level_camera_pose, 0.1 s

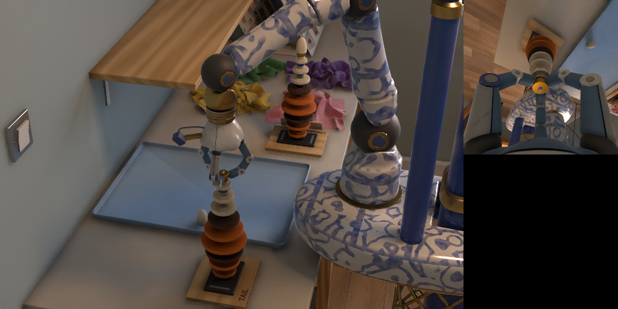R -26 892 1312, 1 100 0, 27 0 96, 21, tips 0 -19 132, 15 9 132, -16 9 132. Base. Camera 1184, 0 54 84, 100 1 0
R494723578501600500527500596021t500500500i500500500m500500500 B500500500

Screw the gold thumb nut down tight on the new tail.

R494723578502600500548499588006t500502499i496498497m504496498
